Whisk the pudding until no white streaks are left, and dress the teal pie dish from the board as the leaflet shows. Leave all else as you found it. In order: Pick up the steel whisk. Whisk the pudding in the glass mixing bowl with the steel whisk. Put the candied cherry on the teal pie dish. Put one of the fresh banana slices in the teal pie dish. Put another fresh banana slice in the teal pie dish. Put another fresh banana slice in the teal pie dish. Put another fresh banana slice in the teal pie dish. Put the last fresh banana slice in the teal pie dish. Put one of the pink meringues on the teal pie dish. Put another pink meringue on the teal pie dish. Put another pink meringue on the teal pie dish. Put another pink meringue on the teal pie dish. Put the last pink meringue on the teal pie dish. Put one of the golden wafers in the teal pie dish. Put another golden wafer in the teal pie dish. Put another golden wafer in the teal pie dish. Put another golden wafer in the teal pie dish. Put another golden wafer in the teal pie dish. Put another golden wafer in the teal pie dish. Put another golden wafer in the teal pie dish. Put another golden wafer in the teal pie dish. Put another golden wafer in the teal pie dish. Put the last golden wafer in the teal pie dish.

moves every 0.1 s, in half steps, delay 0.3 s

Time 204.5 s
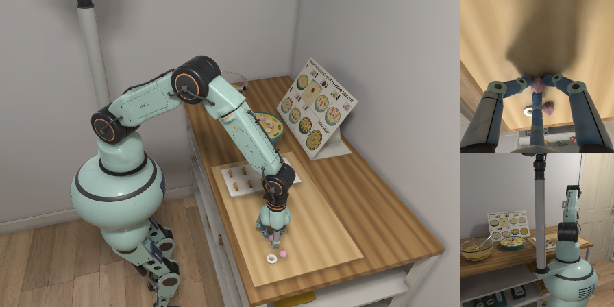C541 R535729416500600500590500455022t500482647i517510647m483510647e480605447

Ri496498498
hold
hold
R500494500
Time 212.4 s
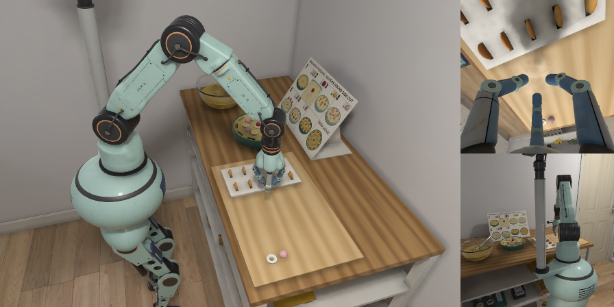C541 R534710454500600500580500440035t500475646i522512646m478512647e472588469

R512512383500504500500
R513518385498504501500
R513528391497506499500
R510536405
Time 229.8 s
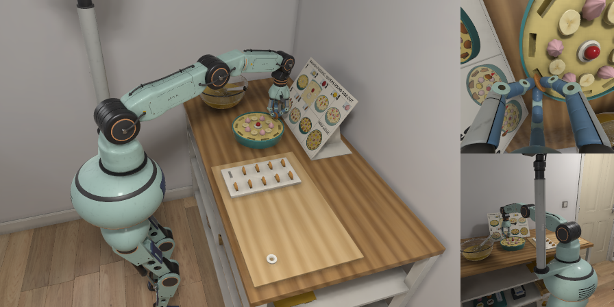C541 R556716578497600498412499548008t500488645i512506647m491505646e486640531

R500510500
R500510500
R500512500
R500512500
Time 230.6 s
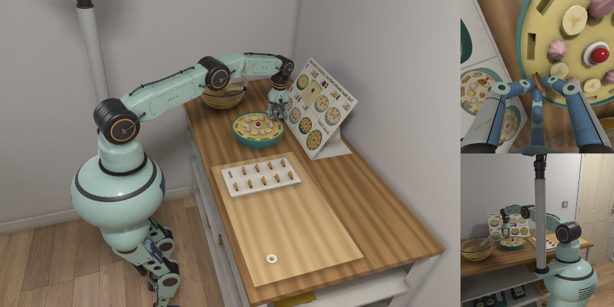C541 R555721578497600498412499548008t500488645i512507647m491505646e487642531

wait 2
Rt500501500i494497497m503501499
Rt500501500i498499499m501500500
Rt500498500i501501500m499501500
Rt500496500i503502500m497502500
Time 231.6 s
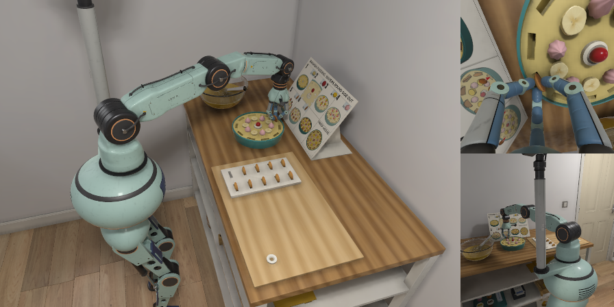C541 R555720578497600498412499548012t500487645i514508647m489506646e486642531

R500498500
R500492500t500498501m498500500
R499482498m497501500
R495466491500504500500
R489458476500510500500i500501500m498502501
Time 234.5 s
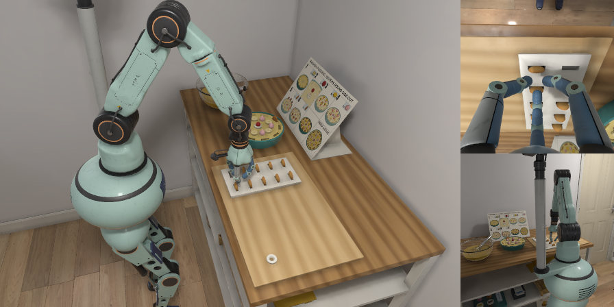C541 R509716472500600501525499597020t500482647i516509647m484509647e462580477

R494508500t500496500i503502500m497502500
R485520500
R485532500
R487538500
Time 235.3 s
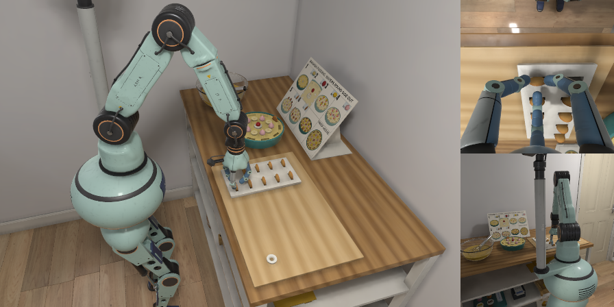C541 R506722472499600500526500597027t500478647i519511647m482511647e466583477

hold
hold
Rt500506500i496497500m505497500
R499500498499500498500
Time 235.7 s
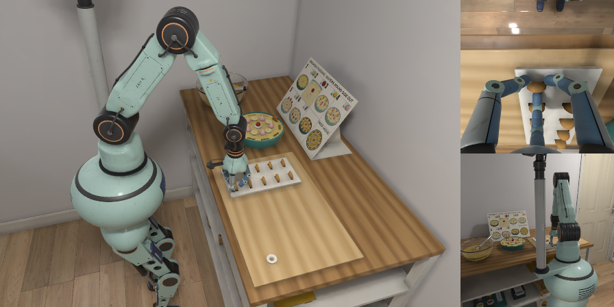C541 R506725472500600500526500597028t500478647i519511647m481511647e467584477

Rt500506500i495497500m505497500
Rt500506500i495497500m505497500
Rt500506500i495497500m505497500
Rt500506500i495497500m505497500
Rt500501499m501499499
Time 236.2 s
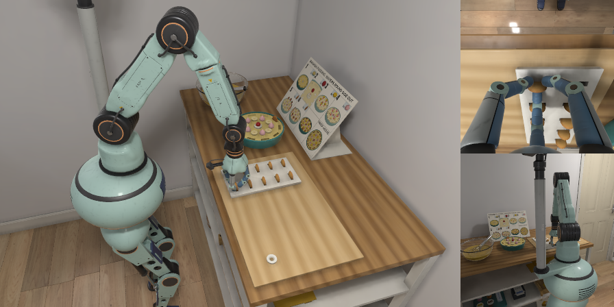C541 R506725472501600500526500597016t500485647i514508647m486508647e467584476

Rt500504497i495498497m506496496
Rt500507496i492496495m509494494
Ri493497496m509495495
R500498500t500506498i494498497
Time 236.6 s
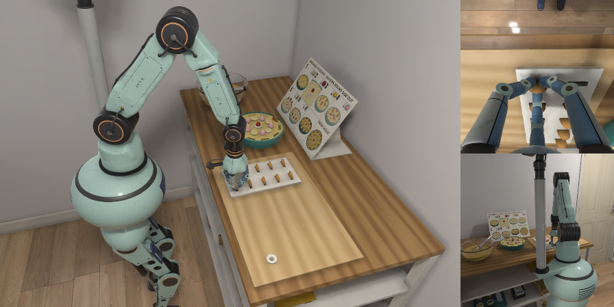C541 R505725472501600500526500597010t500488647i511506648m488507648e467584476

R500492500t500505498i495500498
R501484502m508494496
R502468506500502500500
R505454515500508500500
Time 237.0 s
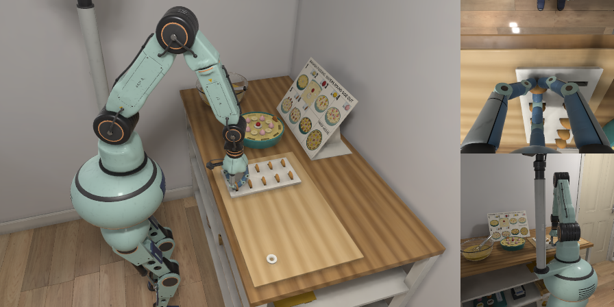C541 R505725472500600500526500597007t500490646i510504646m489507647e467584476

R511446536500520500500
R521446561501532502500
R529456581501544502500i494501498m508493495
R534466596500554500500
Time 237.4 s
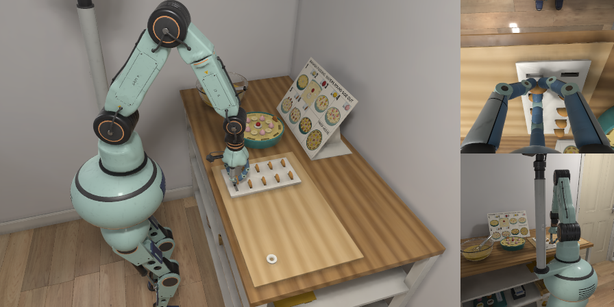C541 R506717474501600500530500595007t500490646i510504646m488507647e462580478

R534478605500558500500
R536486610500560500500
R538492610502560499500
R537494608502560499500
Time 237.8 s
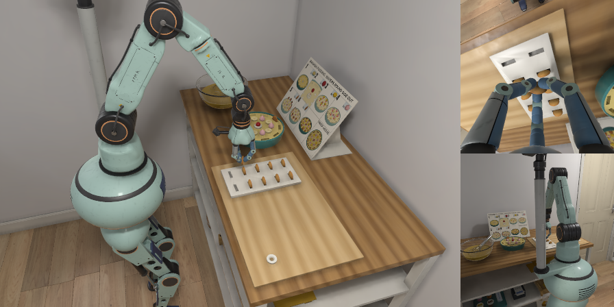C541 R512707493500600499562501579007t500490646i509505646m488507647e457577485

R535496606502560499500
R536496608502560499500i496501498m509493495
R537496608502560499500
R538496610500560500500
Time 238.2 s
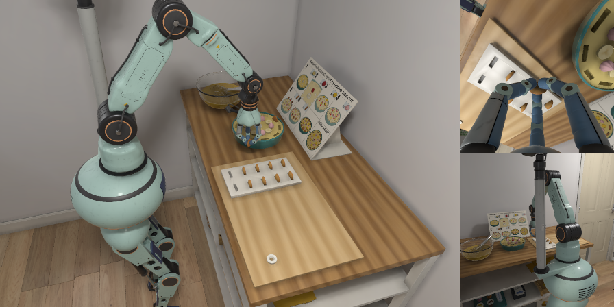C541 R520706517500600498590501543007t500490646i509505646m488507647e461581496

R537498608500560500500
R537498608501560497500
R537498608501560497500
R535498606499560498500
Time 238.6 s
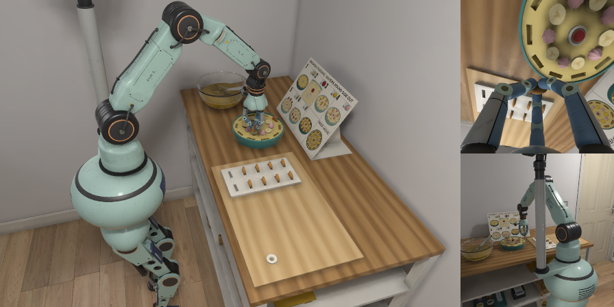C541 R528704541499600497600501499007t500490646i509505646m488507647e467589507

R537504606499560498500
R537512606501558497500
R533524599501554497500
R528532583499546498500
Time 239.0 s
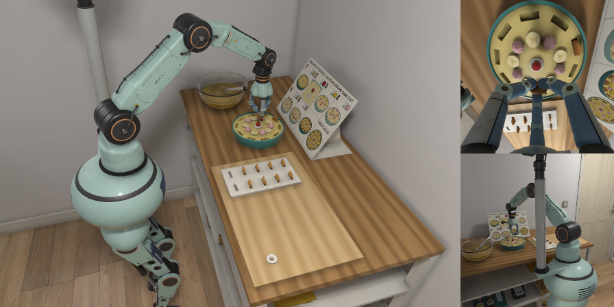C541 R536704565498600496589500455007t500490646i509505646m488507647e472601520

R522532558499534498500
R513524536501520497500
R507512515
R501504504502502499500
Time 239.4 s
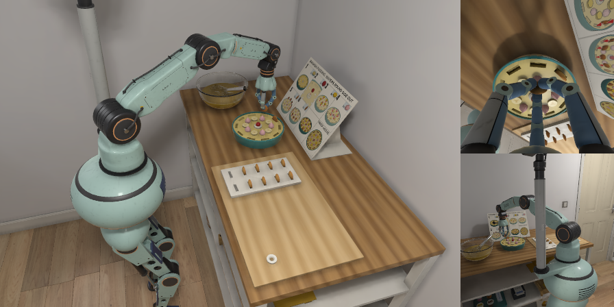C541 R542709585498600496566498425007t500490646i509505646m488507647e478622533

hold
hold
hold
R502504499
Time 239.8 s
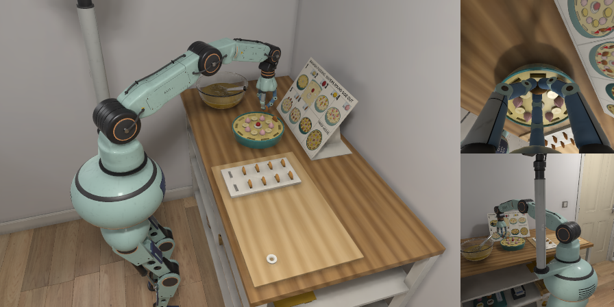C541 R543712588498600497561499421007t500490646i509505646m488507647e479630536

R502510499
R503512501
R503512501
R500512500
R500512500
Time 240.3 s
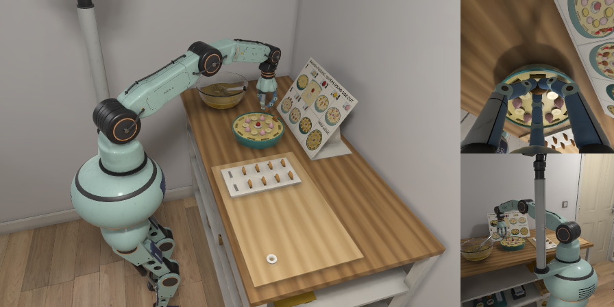C541 R543713588498600497561499421007t500490646i509505646m488507647e479630536

R500510500
R502512499
R502512499
R500510500
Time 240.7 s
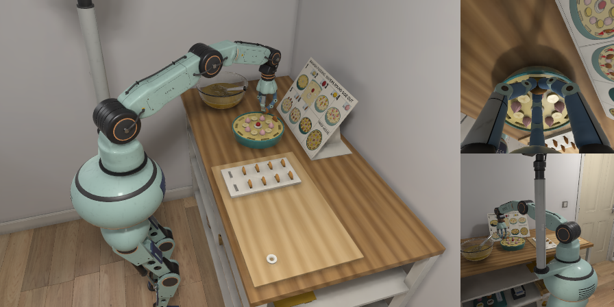C541 R544715588498600497561499421007t500490646i509505646m488507647e480632536

R500510500
R500512500
R501512502
R501512502
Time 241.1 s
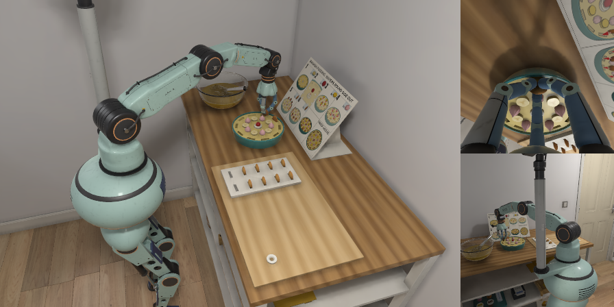C541 R544718588498600497561499421007t500490646i509505646m488507647e480633536

R500500500
hold
Rt499503498i497501499m510493494
hold
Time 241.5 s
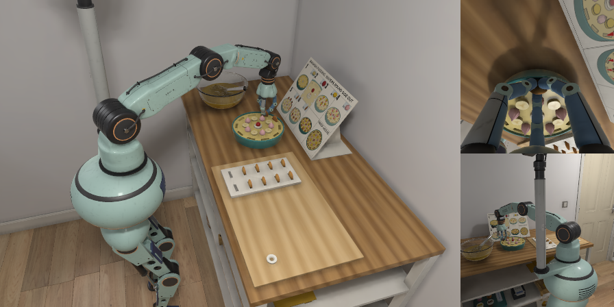C541 R544720588498600497561499421007t500491646i509506646m488507647e480635536

hold
hold
Rt499503499m509494495
Rt500501500i498500500m504497498
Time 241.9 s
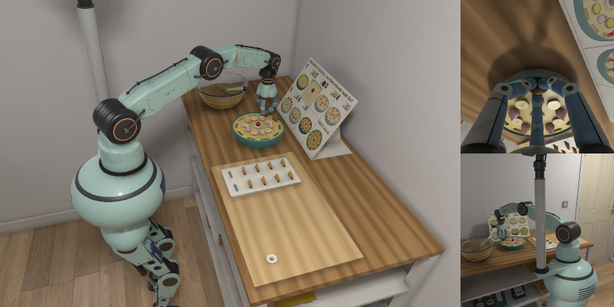C541 R544720588498600497561499421007t500490646i509505646m488507647e480634536

Rt500499500i501500500m499500500
Rt500497500i502501500m498501500
Rt500496500i503502500m497502500
hold
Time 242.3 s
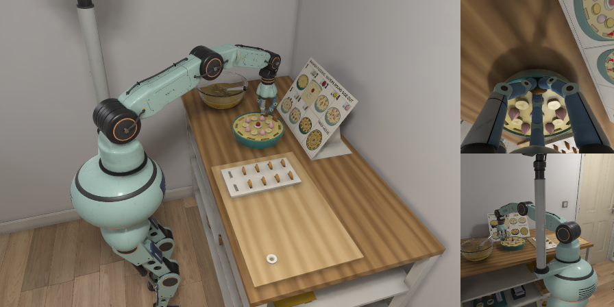C541 R544720588498600497561499421008t500490646i510505646m488507647e480634536

Rm499500500
Rt500499500
hold
R500494500
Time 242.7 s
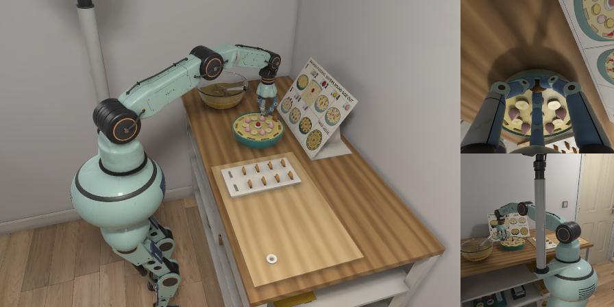C541 R544720588498600497561499421014t500486646i512507646m485509647e480634536

R500486500
R498474494t500499500m501500500
R493462485i501501500
R486456462t500498500
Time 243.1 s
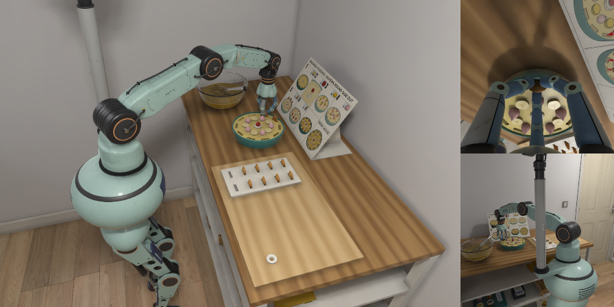C541 R544719588498600497561499421015t500486646i513507646m484508647e480634536

R479460433500498500500m501500499
R472472410500496500500i501501501
R464484398500496500500
R463494392500496500500
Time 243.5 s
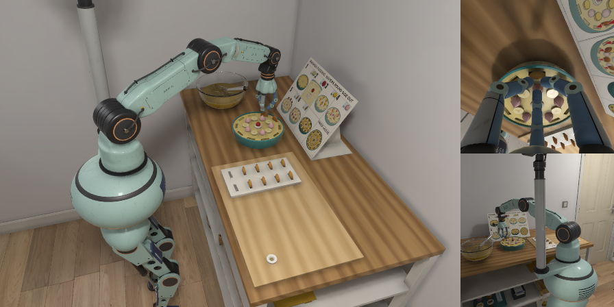C541 R542712584499600497561499421016t500484646i513507646m485508647e479624533

R462500390500496500500
R464502390500496500500
R464504390500496500500
R462506390498496501500
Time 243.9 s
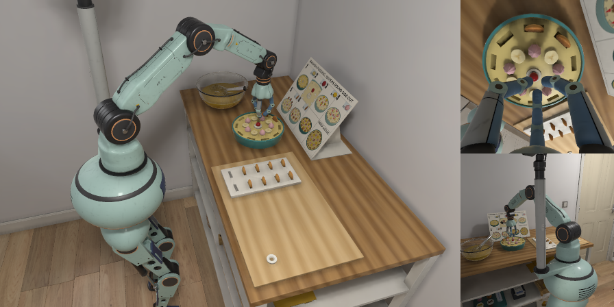C541 R536708563500600498563499423017t500483646i515508647m486508646e473603521

R462508390498496501500
R464508390501496502500
R464510392501496502500
R464512392498496501500
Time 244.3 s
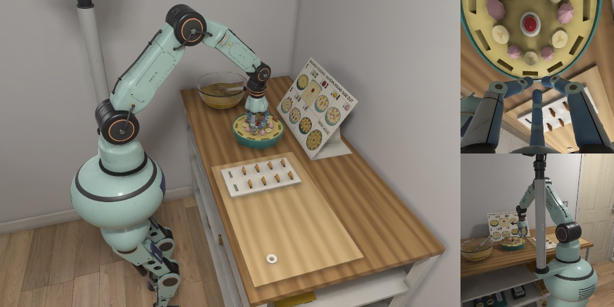C541 R528709538500600499566499425017t500483646i515508647m486508646e468590508

R464512392498496501500
R464514396500496500500
R467520401500496500500
R474520424
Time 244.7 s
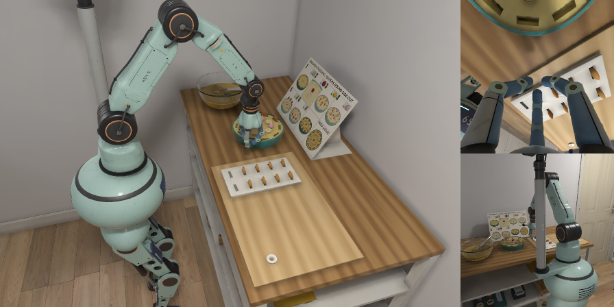C541 R520711514500600500568500427017t500483646i515508647m486508646e464584496

R485514450498498501500
R492508475
hold
hold
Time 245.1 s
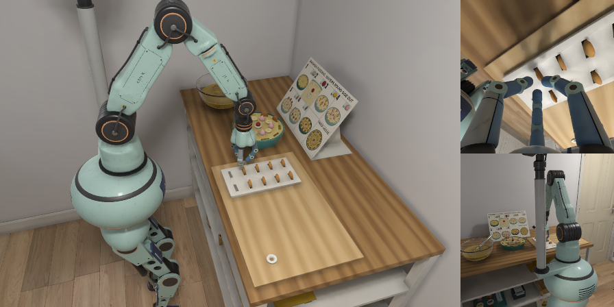C541 R513715493500600500570500429017t500483646i515508647m486508646e463581487

R502510508t500497501i502501500m497502501
R507520515t500495500i505503499m495503500
R509532514t500495500
R505538511i503502500
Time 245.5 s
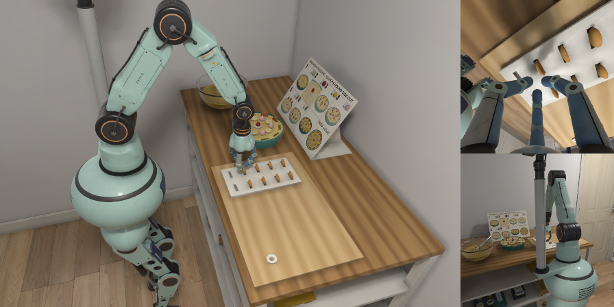C541 R512716490500600500570500429017t500483646i515508647m486508646e463581486

R502532508
R501520504
R500510500
hold
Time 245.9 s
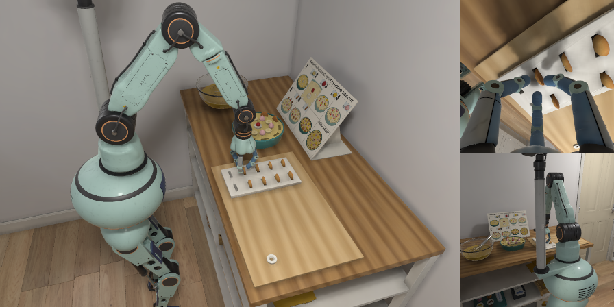C541 R513722493500600499570500429027t500478646i519511646m482511646e468585488

hold
hold
Rt500504500i496497500m504498500
R500500500502498499500
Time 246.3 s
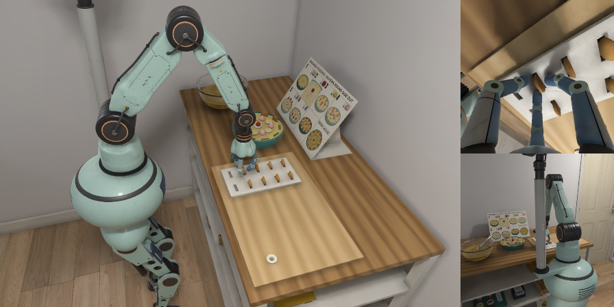C541 R514725493500600500570500429028t500478646i519511647m481511646e470587488

Rt500504500i496497500m504498500
R499498498500500500500t500504500i495498500m504498500
Rt500504500i495498500m504498500
R500500500t500504500i495498500m504497500
Rt500504500i495497500m504497500
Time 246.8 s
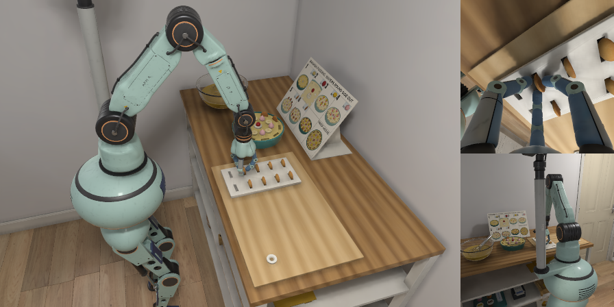C541 R514725493500600500571500430019t500482646i515508647m485509646e470587488

Rt500504500i500500499m504497500
Rt500501500i498498499m501500500
Rt500503498i493496496m505498497
Ri492495496
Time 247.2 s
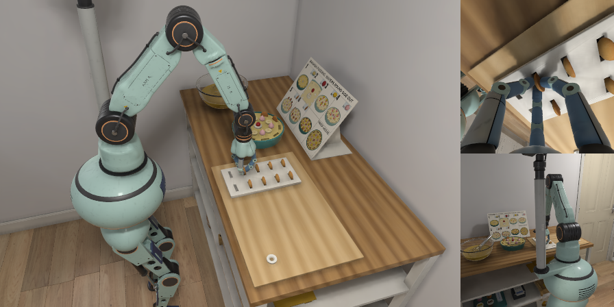C541 R514725493500600500571500430011t500487647i512507648m489506647e470587488

hold
Ri493496497m504500498
hold
hold
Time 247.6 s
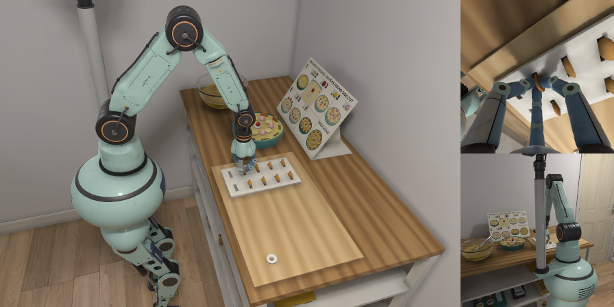C541 R514725493500600500571500430009t500488646i511507647m490505646e470587488

hold
R500492500
R500484500
R502470506500502500500
R502456514500508500500
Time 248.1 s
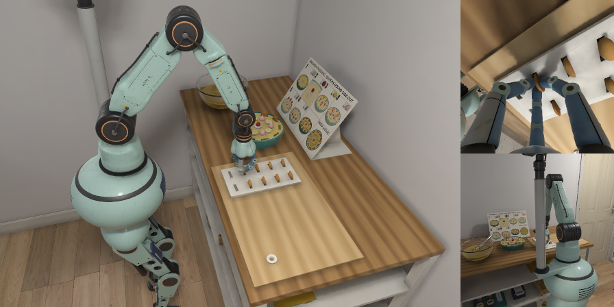C541 R514725493500600500571500430009t500488646i511507647m490505646e470587488

R505448536503518501500
R508446560505528503500
R515454583508540504500
R517464597508548504500i492495496m505500498
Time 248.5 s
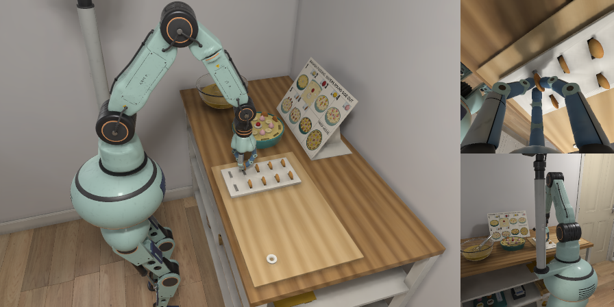C541 R514718494501600500569500428009t500488646i511507647m490505646e466583488

R518476605508552506500t500503499
R518484612510554505500t500504498i491494495m506500497
R520490611510554505500i492495495
R519492609509554508500m506500498
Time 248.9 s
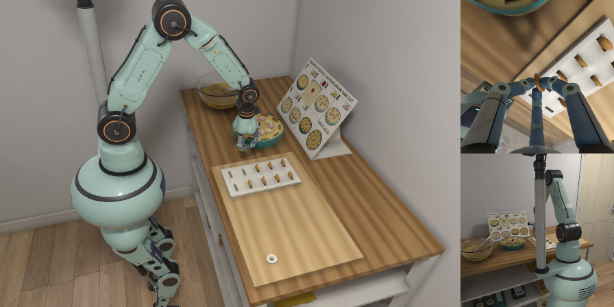C541 R516708511499600504546504411009t500488646i511507647m490505646e461581493

R519494609509554508500
R520494611509556508500
R519496609509554510500
R518498612510554512500
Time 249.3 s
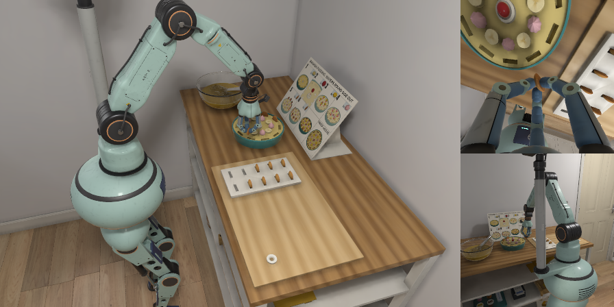C541 R520705536497599510506511401008t500488646i511506647m490505645e463585502

R520504611508554512500
R518510607507552510500
R518522599507548510500
R516530587507542510500
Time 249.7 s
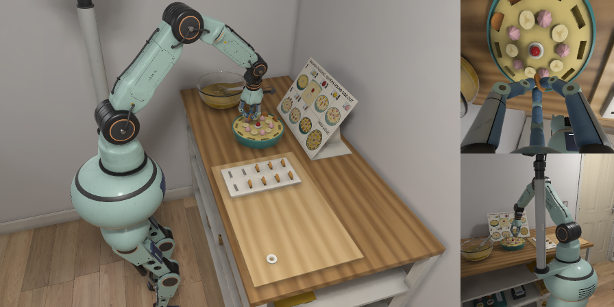C541 R524704561495598517464514408008t500488646i511507647m490505646e467592512

R511528562504530507500
R507522537503518503500
R505512515503508501500t500502499i492495496m504501498
Rt500501500i493496497m503501499
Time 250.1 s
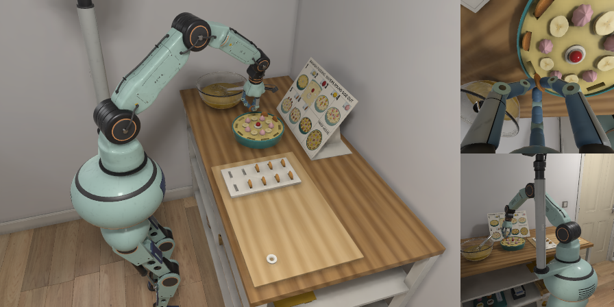C541 R527708583494597523433513427008t500488646i511507647m491505646e472603523

R499500498502500499500
hold
Ri492495496
R502502499
